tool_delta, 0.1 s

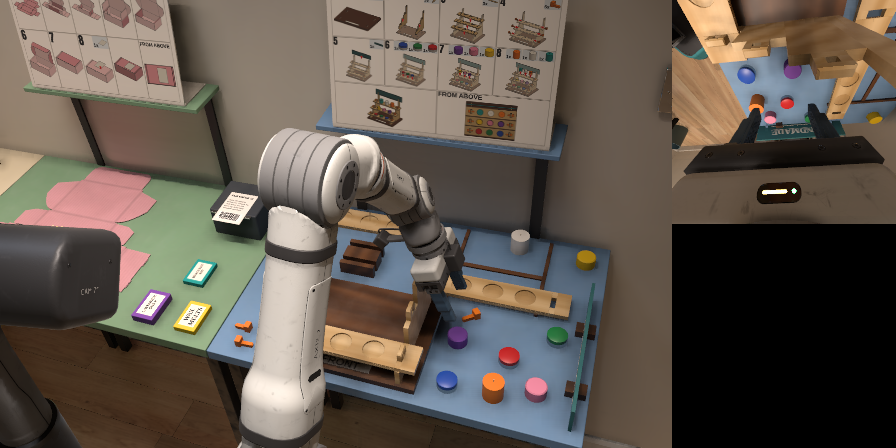R 110 944 852, 32 94 -13, 36 0 93, 68. Base. Camera 1090, -7 66 75, 99 11 0

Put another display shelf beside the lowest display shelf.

R484548531500500500500 B500500500
